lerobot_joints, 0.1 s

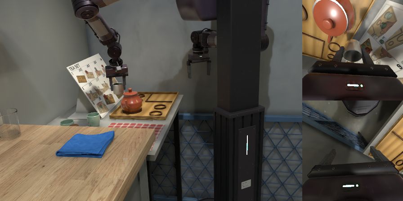R joints -4 1 -14 99 1 -95 14, 422 -137 132, 0 0 -100, 0 100 0, 110. L joints 54 64 -88 94 -45 -20 98, 463 323 121, 24 -5 -97, 22 98 0, 54. Torso joints 929. Base. Camera -1028 701 515, 89 -33 -30, -37 -93 -7
{"right_j1.pos": -3.9, "right_j2.pos": 1.1, "right_j3.pos": -14.1, "right_j4.pos": 99.2, "right_j5.pos": 0.5, "right_j6.pos": -95.1, "right_j7.pos": 13.6, "right_grip.pos": 100, "left_j1.pos": 53.6, "left_j2.pos": 63.7, "left_j3.pos": -88.3, "left_j4.pos": 93.9, "left_j5.pos": -44.5, "left_j6.pos": -20.2, "left_j7.pos": 97.9, "left_grip.pos": 49, "t1.pos": 929.1, "forward.pos": 0.0, "left.pos": 0.0, "turn_left.pos": 0.0}

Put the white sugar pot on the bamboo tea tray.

{"right_j1.pos": -4.0, "right_j2.pos": 1.1, "right_j3.pos": -14.1, "right_j4.pos": 99.3, "right_j5.pos": 0.5, "right_j6.pos": -95.1, "right_j7.pos": 13.6, "right_grip.pos": 100, "left_j1.pos": 54.7, "left_j2.pos": 54.8, "left_j3.pos": -88.1, "left_j4.pos": 86.7, "left_j5.pos": -46.1, "left_j6.pos": -19.8, "left_j7.pos": 94.1, "left_grip.pos": 40, "t1.pos": 929.2, "forward.pos": 0.1, "left.pos": 0.0, "turn_left.pos": 0.0}
